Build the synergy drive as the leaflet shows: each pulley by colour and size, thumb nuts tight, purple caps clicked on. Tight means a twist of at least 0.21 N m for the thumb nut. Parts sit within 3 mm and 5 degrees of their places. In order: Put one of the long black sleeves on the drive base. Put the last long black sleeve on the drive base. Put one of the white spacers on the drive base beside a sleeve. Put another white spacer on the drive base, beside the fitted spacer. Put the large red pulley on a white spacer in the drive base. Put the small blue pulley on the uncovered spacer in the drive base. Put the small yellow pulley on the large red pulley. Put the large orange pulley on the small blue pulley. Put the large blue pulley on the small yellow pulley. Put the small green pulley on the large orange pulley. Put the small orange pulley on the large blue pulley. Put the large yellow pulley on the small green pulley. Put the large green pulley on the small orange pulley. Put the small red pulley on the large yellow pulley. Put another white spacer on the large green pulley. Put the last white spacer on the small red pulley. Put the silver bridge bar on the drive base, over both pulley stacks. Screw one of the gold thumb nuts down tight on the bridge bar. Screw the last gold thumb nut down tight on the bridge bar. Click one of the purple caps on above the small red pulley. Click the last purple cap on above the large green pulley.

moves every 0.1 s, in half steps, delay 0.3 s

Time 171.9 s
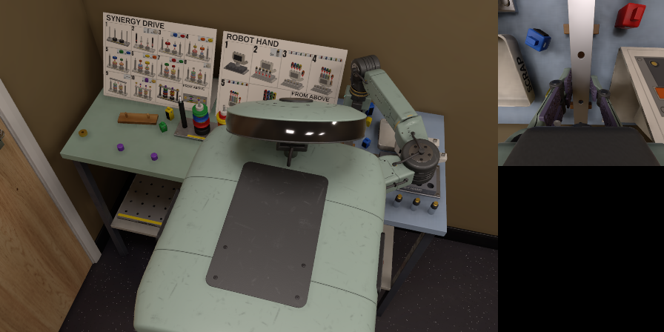C552 R586782520500600500403500523029e608728433

R499384501
R499384501
R500384500
R500384500
R496384499500498500500
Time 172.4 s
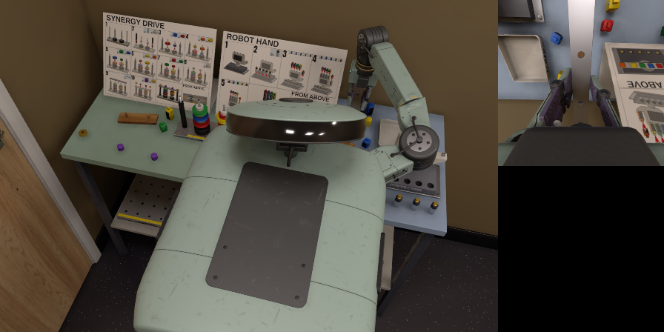C552 R586754520500600500403500523029e604715434

R489388501500496497500
R469398499500488497500
R443416497500480500500
R419442497500472500500
R402468495500466500500
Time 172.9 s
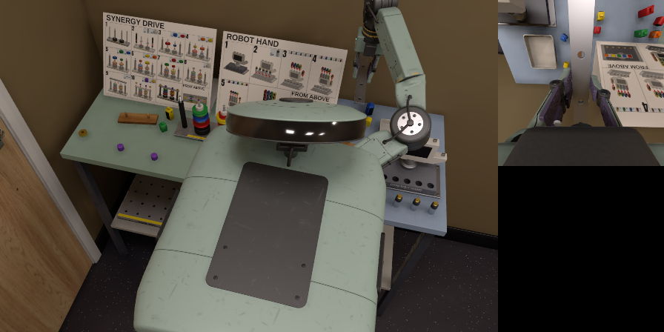C552 R584724520500600500402500521029e596701438

R389488495500462500500
R386496495499460501500
R388502496499460501500
R388506496499460501500
R386510495500460500500
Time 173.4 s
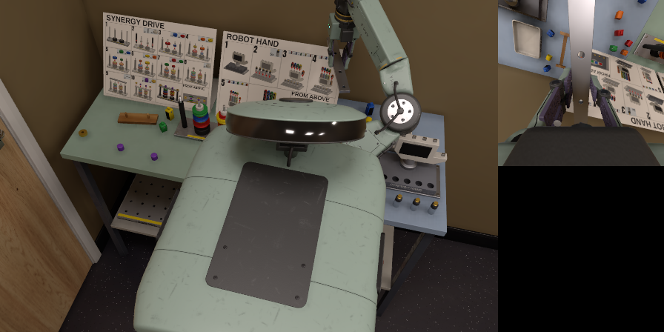C552 R561714519501600500400501492029e589694443

R392514494500462500500
R395520494500462503500
R396526496500460503500
R394530496499460501500
R396534496500460500500
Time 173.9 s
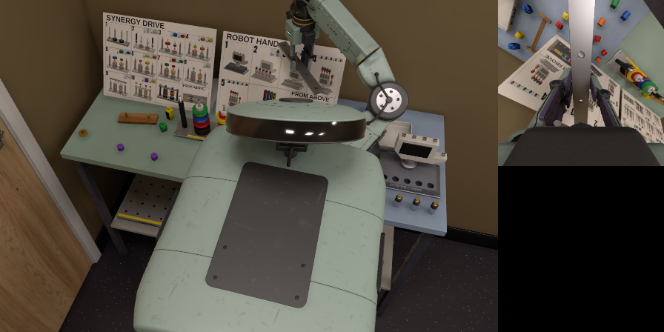C552 R532716518501600500409501458029e583693452

R399540495501462501500
R402546495500462503500
R401550497499462501500
R399552495500460500500
R399552495501460501500
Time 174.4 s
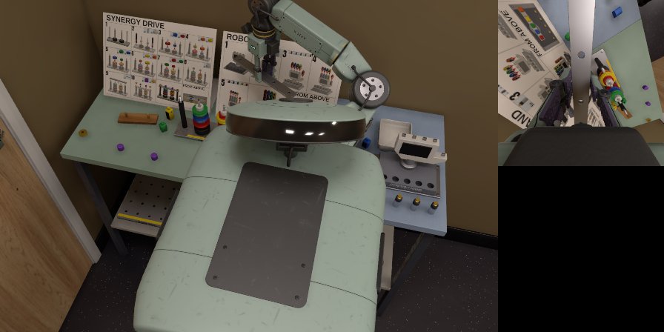C552 R506725517501600500429501429029e574696465

R402552495501460501500
R406550496499464501500
R413546497499466501500
R433536496501474501500
R455524497501482501500
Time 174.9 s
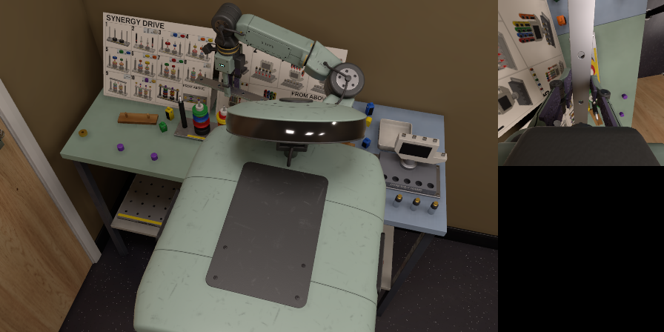C552 R480739516501600500459500409029e560701479

R474514499501490501500
R490504502
R497500500500498500500
R500498500
hold
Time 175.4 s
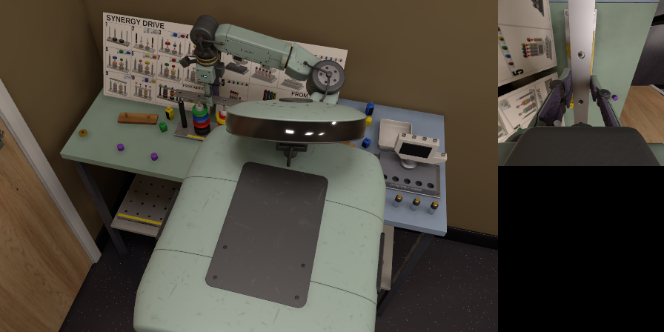C552 R466747515500600500476500403029e549705486

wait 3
R499500501
R496504502500502500500
R496504502
hold
hold
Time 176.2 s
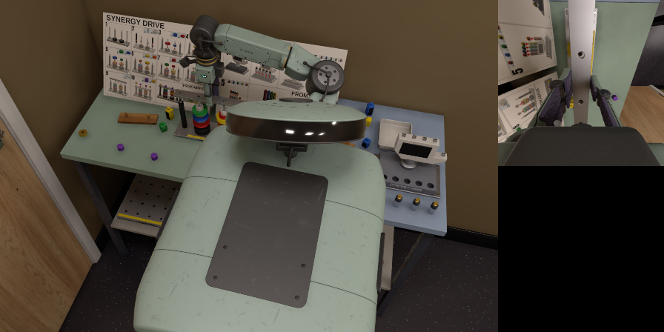C552 R466747515501600500476500403029e549705486

R500498500
hold
hold
hold
R501498501
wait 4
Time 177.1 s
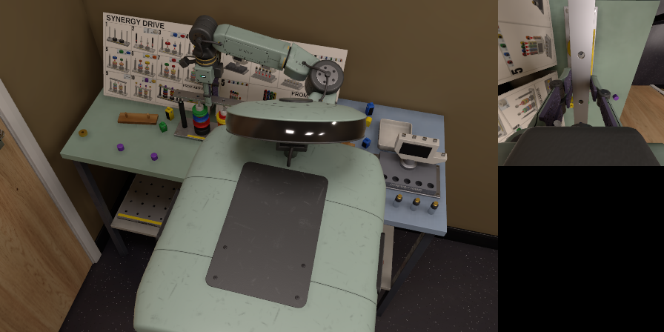C552 R466747516500600500476500403029e549706486

hold
R499508501
R499516501
R500522500
R500522500
R500522500
R500522500
R500520500
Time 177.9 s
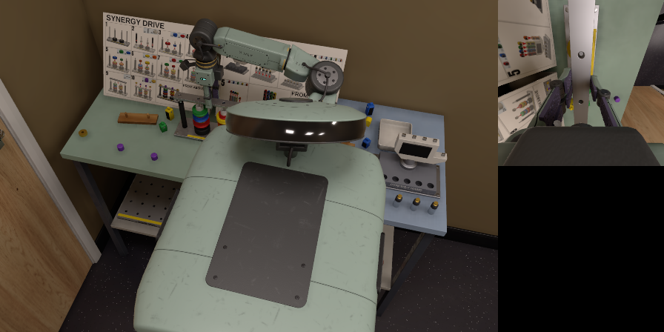C552 R466751516501600500476500403029e549707487

R500518500
R499512499
hold
hold
R500502500
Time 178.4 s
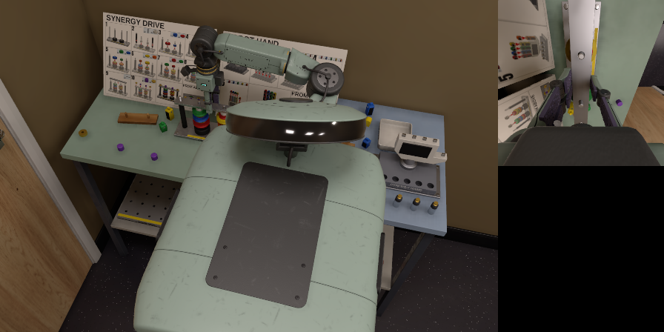C552 R466756516501600500476500403029e550709488

R500504500500500500510
R500502500
hold
R500496500
R500494500
R500484500
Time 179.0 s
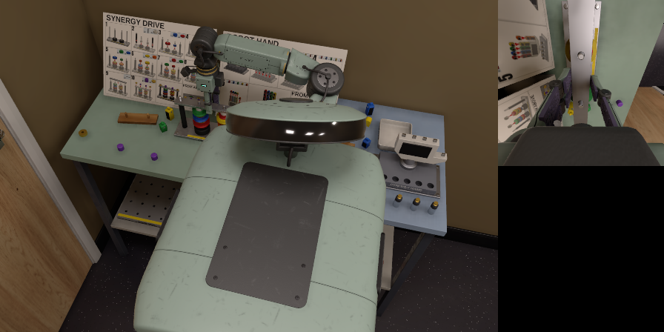C552 R466756516501600500476500403034e550709488

R500470500
R500452500
R500446500
R500452500
R500468500
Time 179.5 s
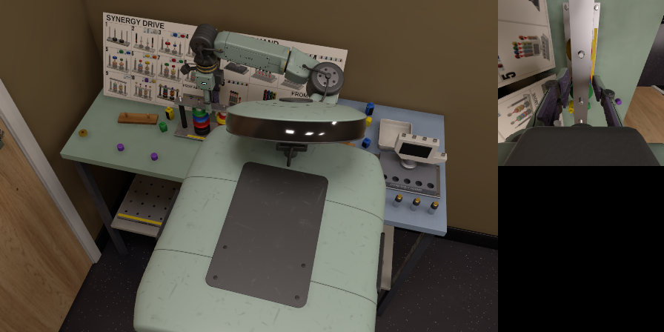C552 R466753516500600500476500403039e549708487

R500484500
R500494500
hold
hold
hold
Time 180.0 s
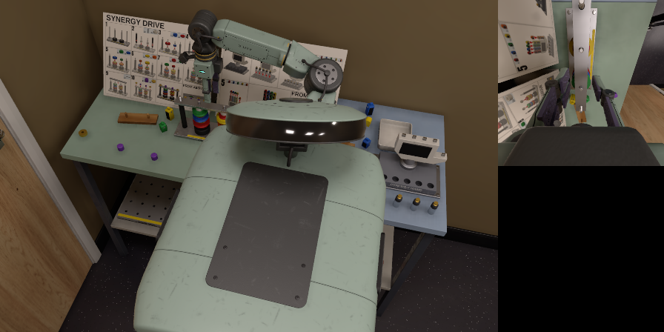C552 R466743516500600500476500403039e548704486

B499503500
B497509500
B494515500
B491521500
B489527500
B488532500
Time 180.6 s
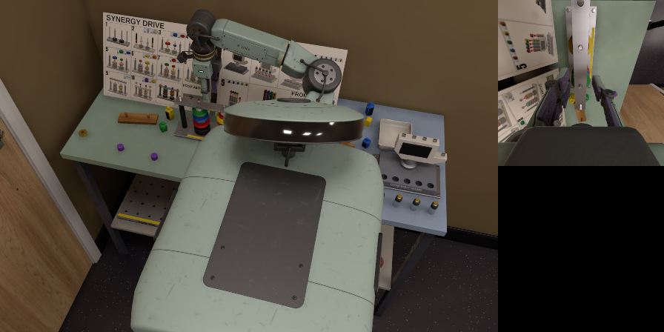C552 R464743516500600500476500403039e546703486

B486536500
B485539500
B484541500
B483543500
B483543500
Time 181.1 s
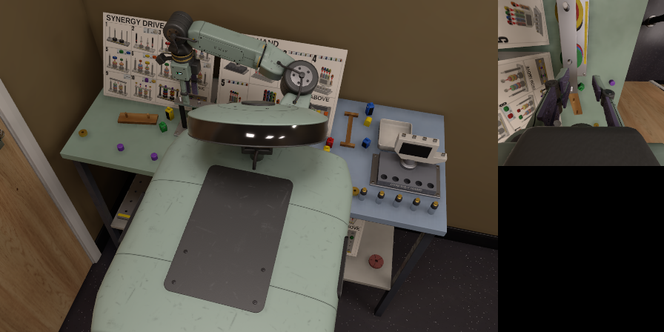C552 R447743514501600500476500403039e531703484

B483544500
B484542500
B484540500
B485536500
B487533501
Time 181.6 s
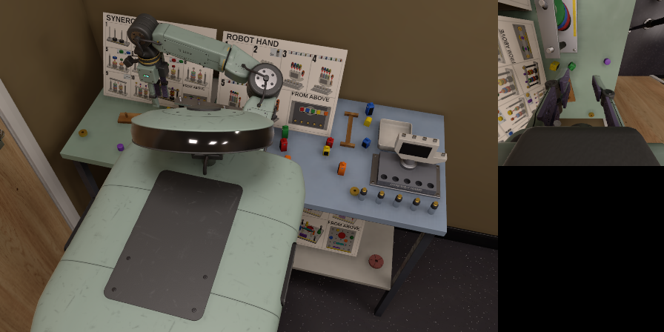C552 R423743511501600500476500403039e507703481

B489529500
B491523500
B493517500
B496511500
hold
